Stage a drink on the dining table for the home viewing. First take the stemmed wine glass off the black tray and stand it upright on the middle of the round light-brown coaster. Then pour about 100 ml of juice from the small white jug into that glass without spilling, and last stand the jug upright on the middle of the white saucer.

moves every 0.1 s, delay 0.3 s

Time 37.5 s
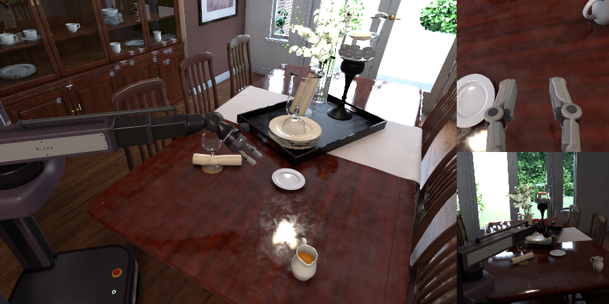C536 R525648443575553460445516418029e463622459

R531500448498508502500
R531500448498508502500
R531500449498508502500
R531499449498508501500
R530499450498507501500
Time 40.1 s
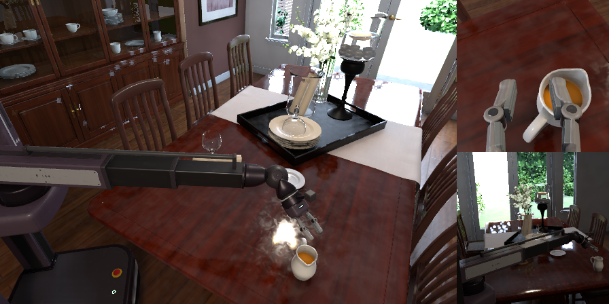C536 R562669382554555436421504438029e512641415

hold
hold
hold
R500505499503500502500
R500511497506499505500
R500517495510499508500
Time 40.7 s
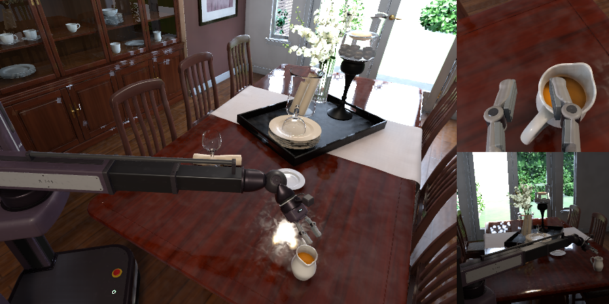C536 R562672382554553435421504438029e512646415

R500520494512498509500
R501519495512498509500
R502517496512498509500
R502514497510499508500
R502511498508499507500
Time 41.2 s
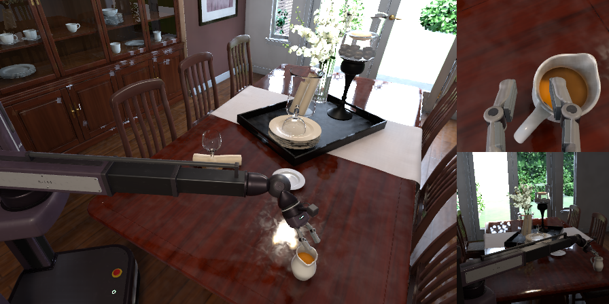C536 R562678380549566443422504437029e514646410

R501508499506499505500
R501505499505499503500
R500503499
R500501499501500501500
R500500500
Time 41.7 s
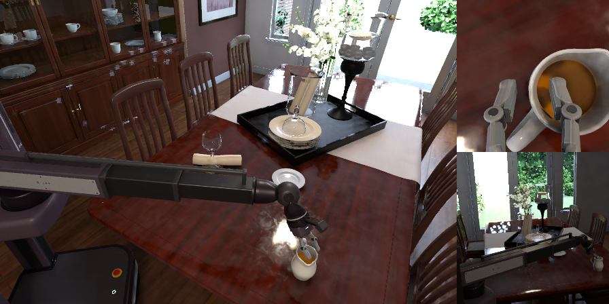C536 R563685379541580457423504436029e519646403

R500500500500500500471
hold
hold
hold
hold
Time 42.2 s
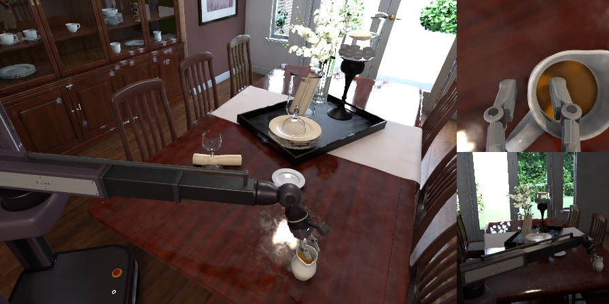C536 R563686379539582459423505436029e520646402

hold
hold
hold
hold
R500498500
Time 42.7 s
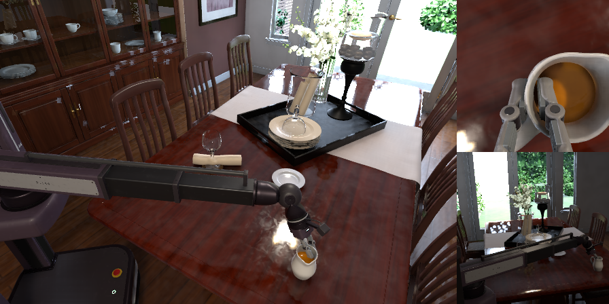C536 R563686379540582459423505436008e520646402

R500494500e501494501
R500487500e501488501
R500481500e501482501
R500475501e499479502
R499470501e498478504
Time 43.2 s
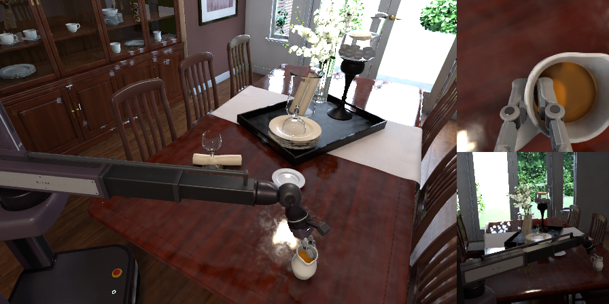C536 R563685379540582459423505436008e520645402

R499469500e498478503
R500472500e500478501
R500472500e500478501
R499472500501500502500e500478501
R499471500e499478501
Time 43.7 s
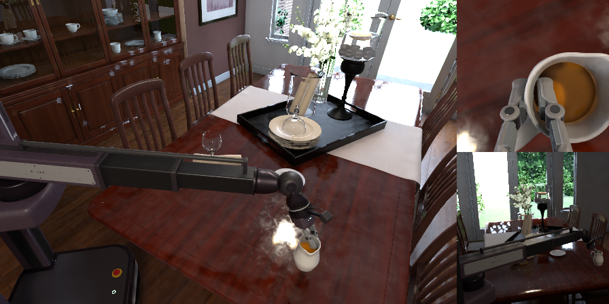C536 R563673379541581458423505436008e519634402

R500473500e500478501
R500473500e500478500
R499473500e500478500
R499472500e499478501
R499472500e500478501
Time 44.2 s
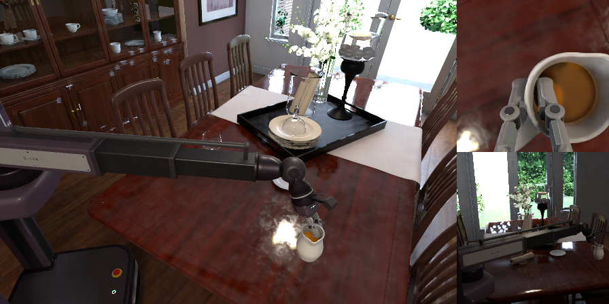C536 R563661379541581457423505436008e519621403

R500473500e500478501
R500477501e502478499
R500482501e502482499
R499490500
hold
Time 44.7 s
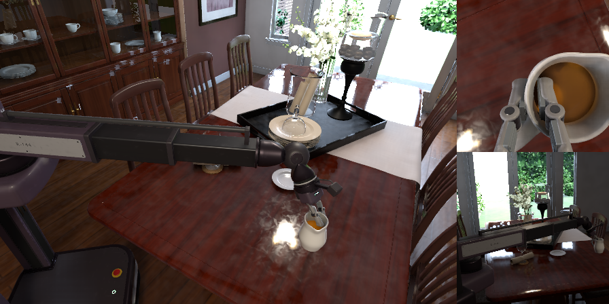C536 R563648379541581457423505436008e519609402

hold
hold
hold
R497500507
R494500516
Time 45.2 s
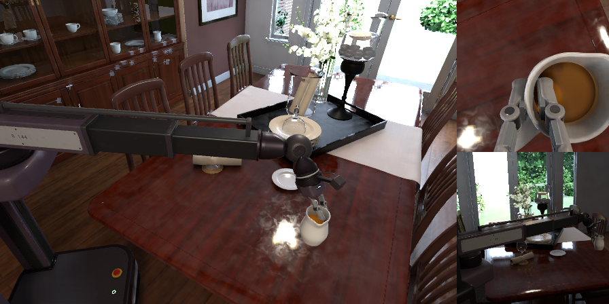C536 R563644379540582459423505436008e520604402

R490499525500501500500
R487499532500502500500
R485499540500503501500
R483500547500505501500
R482500550499506500500
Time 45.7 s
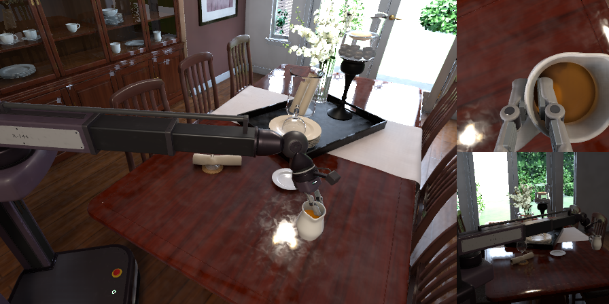C536 R561644385539582459423505436008e518604407

R482500550499507500500
R483499549500509500500
R483499550500510500500
R483499550500511501500
R482499550500511501500
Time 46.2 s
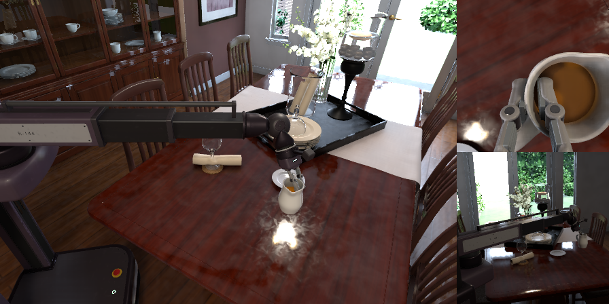C536 R552644409535582454417504444008e510604431

R483500549500512500500
R482500549500513500500
R482500550500513500500
R481499550500513501500
R481499549500513501500
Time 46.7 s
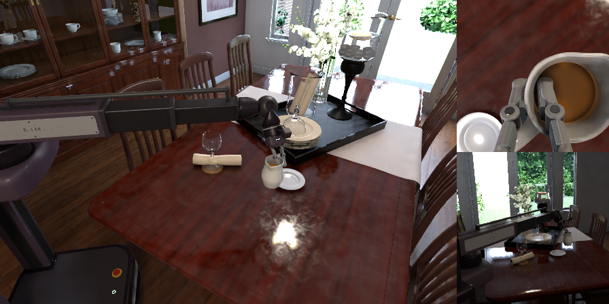C536 R542644436525582448407505462008e506604457

R480500549501512500500
R480501548503511498500
R480503548505511496500
R480505548508510493500
R479506547510508490500
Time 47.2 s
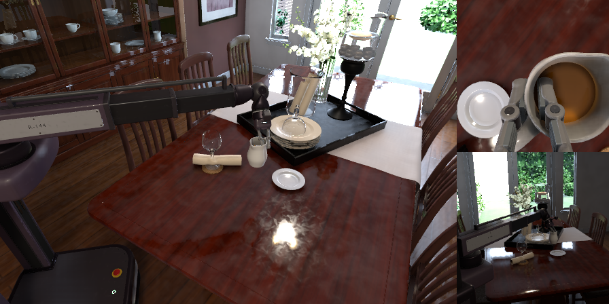C536 R532644463512582444401505485008e502604483

R478506546511507488500
R478504545511505487500
R478503543511504486500
R476501541511503486500
R476500537510501488500
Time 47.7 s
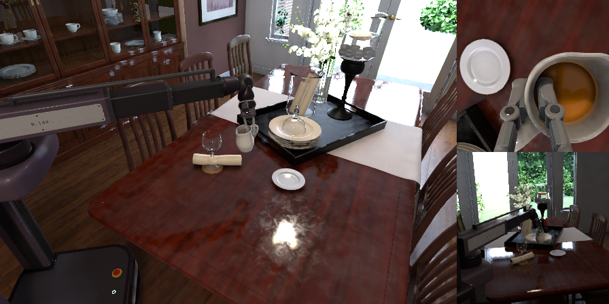C536 R520646488517587455402521505008e490604501

R478498531508500489500
R480498523507500491500
R482498516506500493500
R485498508505499494500
R488498502503499496500
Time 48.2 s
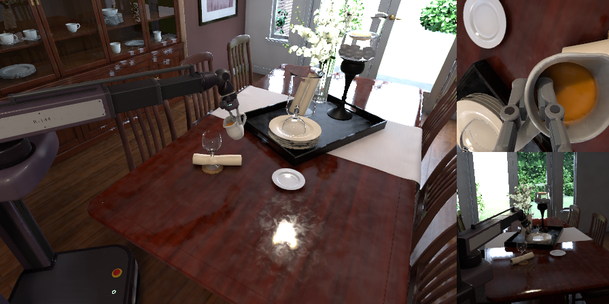C536 R508647509536588470410542515008e469604512

R493499499501500498500
hold
R500500500501500500500
hold
hold
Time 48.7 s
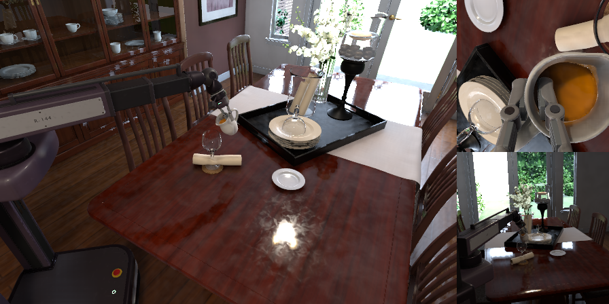C536 R500646513544586476414549517008e458604512

hold
hold
hold
hold
hold
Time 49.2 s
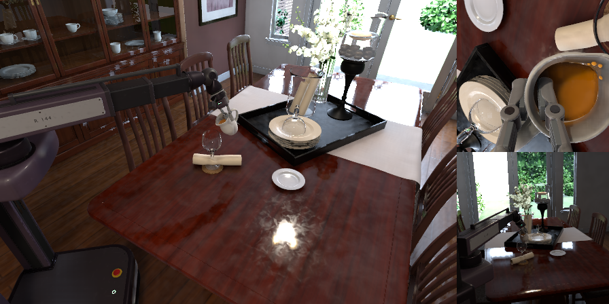C536 R501646513544586477414549518008e458604512

hold
hold
hold
R497498499503500495500
R494495497506500491500
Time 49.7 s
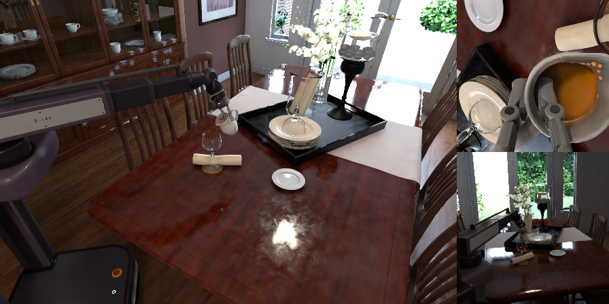C536 R501646513544586477414549518008e458604512

R492492495509500489500
R492490494510500488500
R493491495508500489500
R495493497506500491500
R497494498505500494500
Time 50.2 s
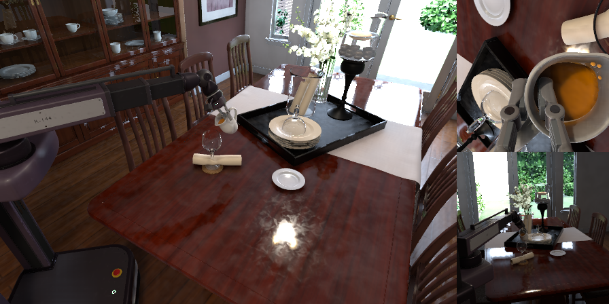C536 R499644512554583483420556522008e452604507

R497495498504500495500
R498496498
R498498499502500498500
R499498499502500498500
R499498499502500497500
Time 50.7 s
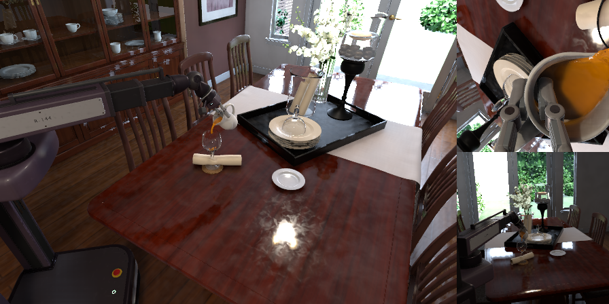C536 R496640510565575492429564529007e444604501

R499498500
R498498500501500498500
R499497499502500498500
R499497499502500498500
R499497499502500498500
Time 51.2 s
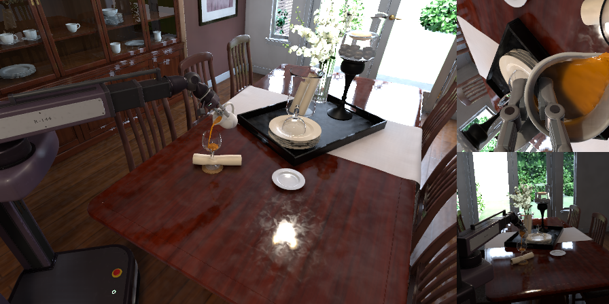C536 R496640510568573494432566531007e442604500

R499497500501500498500
R499497499501500498500
R499497500502500498500
R499497500502500498500
R499497499502500498500
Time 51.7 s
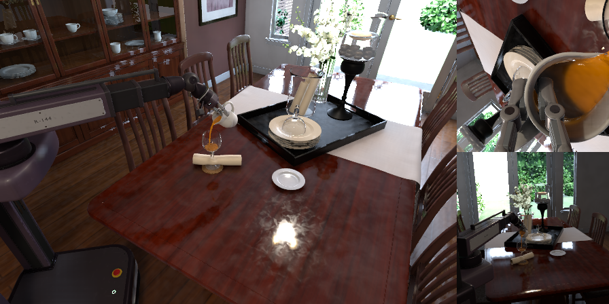C536 R496638510571570496434568532007e440604499

R498497499502500498500
R498497499502500498500
R499497500
R499497500501500498500
R499497499502500498500
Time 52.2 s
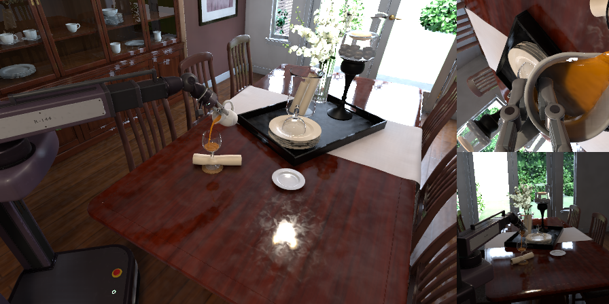C536 R495637509573568498437569534007e439604497

R499498499502500498500
R499498499502500498500
R499497500502500497500
R499497499
R499497499501500498500
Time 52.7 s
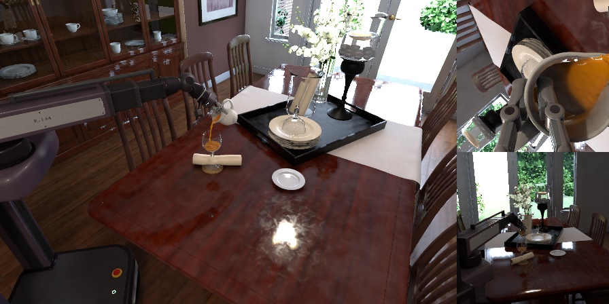C536 R495636509575566500438570536007e437604496

R499497499502500498500
R499497500502500498500
R499497500502500498500
R499497499502500498500
R498497499502500498500
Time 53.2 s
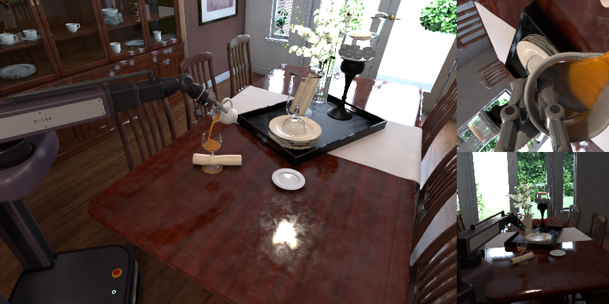C536 R494635509578563501441572538007e436604495

R498496499501500498500
R499496500501500498500
hold
R500502500499500501500
R502506501497500505500
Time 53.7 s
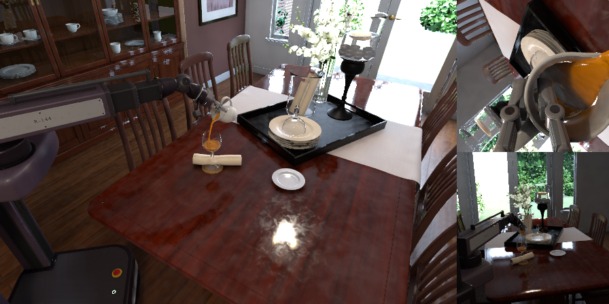C536 R494633509580560503444573540007e434604494

R504512503494500509500
R505516504491500513500
R505516505490500514500
R506515505490500514500
R507513505490500515500
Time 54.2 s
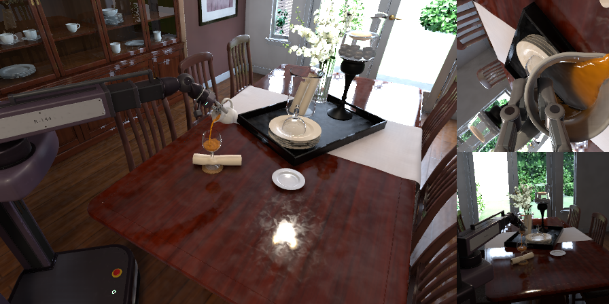C536 R495636509576565500439571536007e437604496

R507512505490500515500
R508510506490500514500
R508508506490500513500
R505505504494500508500
hold
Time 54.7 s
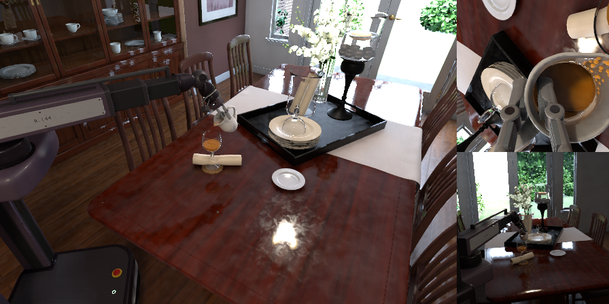C536 R498644512555582485421557523007e451604506

hold
hold
hold
hold
hold
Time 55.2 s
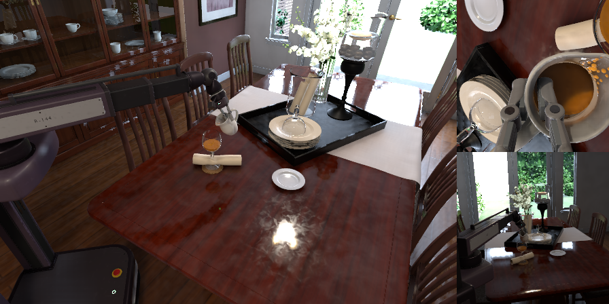C536 R500646514545586477415549518007e458604512

hold
R506500504498500502500
R513501508497500505500
R521503511496500507500
R528503511494500509500
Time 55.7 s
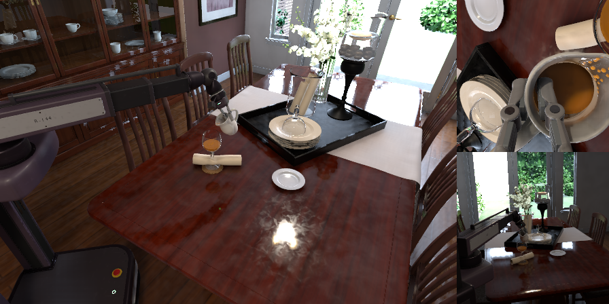C536 R500646514545586477415549518007e458604512

R537502506492500511500
R544501498490500513500
R545499487490500514500
R542498477490500513500
R539496470491500513500
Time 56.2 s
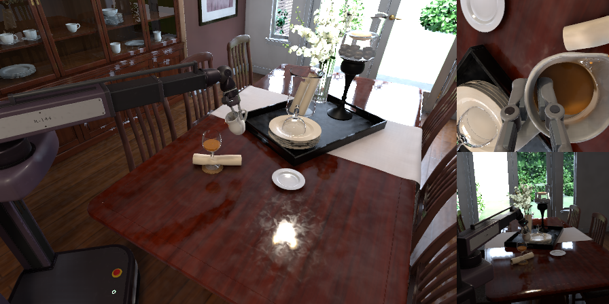C536 R513647518533589467409538513007e477604521

R537495467491500513500
R536494465491500512500
R535494464492500510500
R536495466494500507500
R537496468497500504500
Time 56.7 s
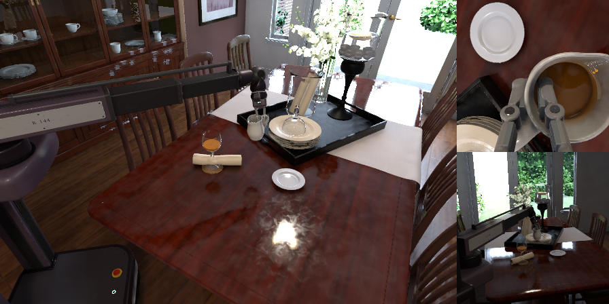C536 R536646506510587451402516508007e509604519

R538498470498500502500
R537499475
R533499480
R528499485
R522499490
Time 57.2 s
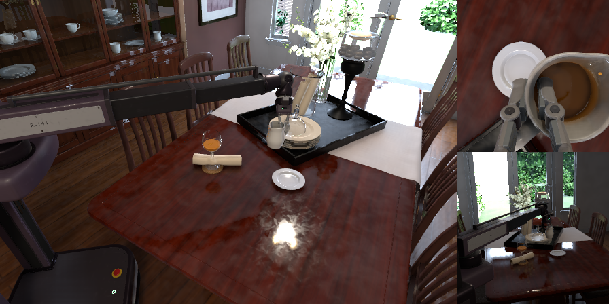C536 R556644488500582443400505507007e534604507

R515499494
R508499497
hold
hold
hold
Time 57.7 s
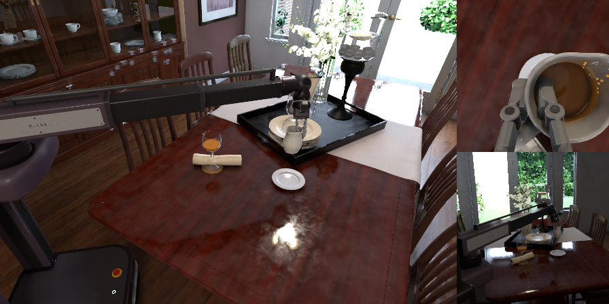C536 R570644481500582443400505507007e547604501

R499501500
R499505500e501507501
R500511500e501513501
R500518500e501518500
R500524500e501521499
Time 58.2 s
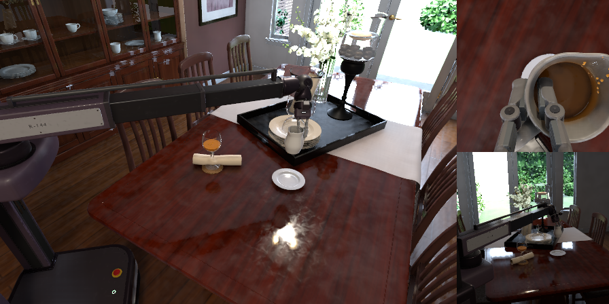C536 R571644480500582443400505507007e548604501

R500528500e501523498
R500527500e501522498
R499526500e500522499
R499525501e500522500
R500526501e501522500
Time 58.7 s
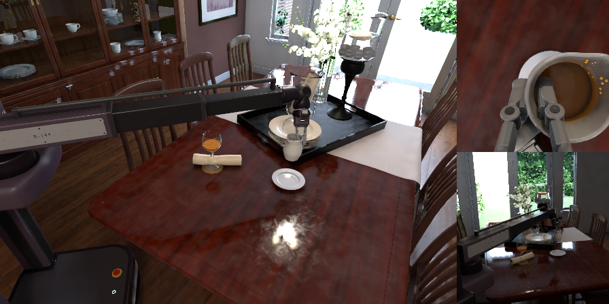C536 R571654480500583444400505507007e548614500

R500525500e501522500
R500526500e501522499
R499526500e501522500
R500525500e501522500
R500525500e501522500
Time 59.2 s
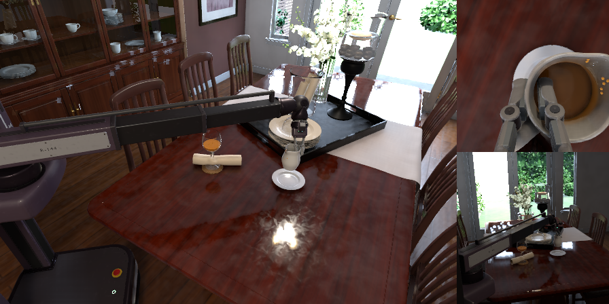C536 R571667480500583444400505507007e548626500

R500526501e501522500
R499524501e500522501
R499519500e501522503
R500513500e501515502
Re501506500
